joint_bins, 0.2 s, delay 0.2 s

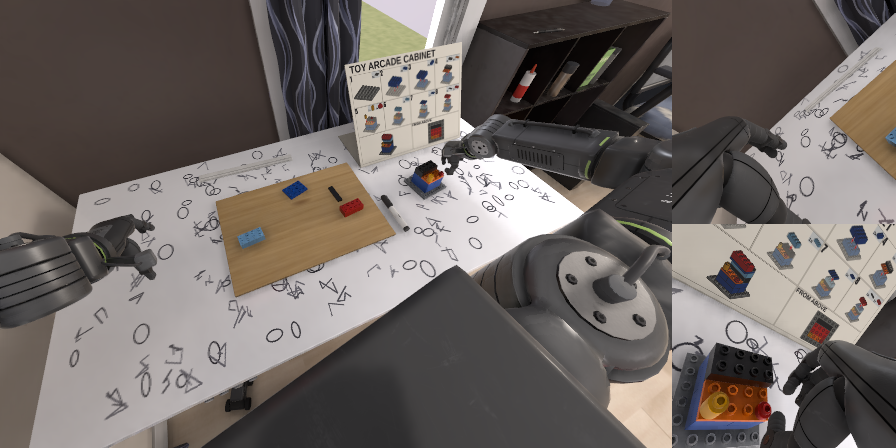R joints 95 98 -118 91 62 -37 43, 406 -619 785, -1 0 -100, 84 -54 -1, 10, tips 14 23 91, 15 55 92, 6 37 62, -9 34 55, -18 34 49. L joints 107 50 -116 133 40 -65 90, 478 121 904, 17 -3 -99, -97 17 -17, 81, tips 12 8 104, 20 -86 105, 5 -87 105, -9 -34 55, -18 -33 50. Torso joints 631. Base. Head -33 55. Camera 113 -41 1291, 48 -32 -82, -55 -84 0

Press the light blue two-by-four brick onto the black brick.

132 124 123 155 106 114 160 32 128 128 128 128 128 128 128 128 128 128 128 128 128 128 128 128 128 128 128 128 128 128 255 128 128 128 128 128 128 128 128 128 128 128 128 128 128 128 128 128 128 128 128 128
